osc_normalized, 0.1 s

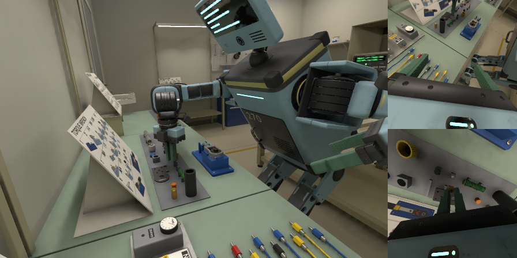R 501 -13 63, 0 -1 -100, -58 81 -1, 11. L 274 406 195, 34 -75 -58, -91 -41 0, 110. Base. Camera 631 651 368, -31 -91 -28, -94 34 -6

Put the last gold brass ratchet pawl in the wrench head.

[-0.004, 0.000, 0.029, 0.000, -0.001, -0.106, 1.00, 0.000, 0.000, 0.000, 0.000, 0.000, 0.000, -1.00, 0.000, 0.000, 0.000]
